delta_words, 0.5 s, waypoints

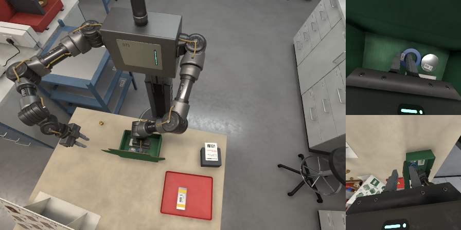R -474 917 293, 39 91 -12, 10 8 99, 30. L -199 1156 302, -6 93 -37, -99 0 16, 16. Base. Camera 2036, 0 89 45, 100 0 0

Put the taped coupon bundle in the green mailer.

R right 0 L right 1 up 9 open 15
